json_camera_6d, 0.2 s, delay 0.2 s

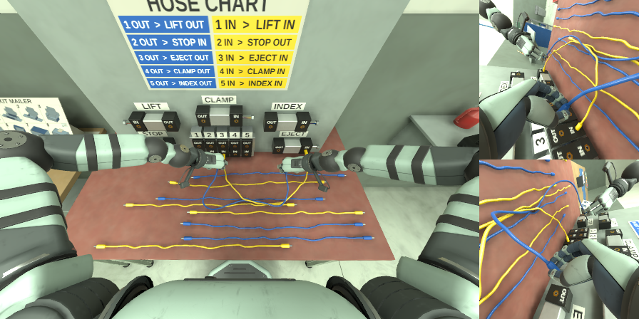R 191 43 702, 5 19 98, -100 -8 6, 8, tips 11 30 104, 21 50 105, 5 51 106, -9 36 47. L -88 28 680, -4 18 98, -100 5 -5, 8, tips 11 -30 103, 19 -49 104, 5 -52 106, -8 -36 47. Base. Head 0 54. Camera 1546, 0 -58 -81
{"right": {"position": [0.191, 0.043, 0.702], "rotation": [-0.088, 0.979, -0.185, -0.995, -0.078, 0.061], "gripper": 0.008, "thumb": [0.011, 0.030, 0.104], "index": [0.021, 0.050, 0.105], "middle": [0.005, 0.051, 0.106], "ring": [-0.009, 0.036, 0.047]}, "left": {"position": [-0.088, 0.028, 0.680], "rotation": [0.060, 0.983, -0.174, -0.998, 0.052, -0.047], "gripper": 0.008, "thumb": [0.011, -0.030, 0.103], "index": [0.019, -0.049, 0.104], "middle": [0.005, -0.052, 0.106], "ring": [-0.008, -0.036, 0.047]}, "base": [0.000, 0.000, 0.000], "head": [0.002, 0.947]}

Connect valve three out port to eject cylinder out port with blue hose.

{"right": {"position": [0.191, 0.029, 0.769], "rotation": [-0.005, 0.937, -0.348, -1.000, -0.004, 0.005], "gripper": 0.000, "thumb": [0.015, 0.051, 0.095], "index": [0.019, 0.042, 0.103], "middle": [0.005, 0.040, 0.101], "ring": [-0.009, 0.036, 0.047]}, "left": {"position": [-0.076, 0.012, 0.744], "rotation": [-0.007, 0.941, -0.339, -1.000, -0.008, -0.001], "gripper": 0.000, "thumb": [0.015, -0.048, 0.097], "index": [0.017, -0.039, 0.101], "middle": [0.005, -0.046, 0.103], "ring": [-0.008, -0.036, 0.047]}, "base": [0.000, 0.000, 0.000], "head": [0.002, 0.947]}
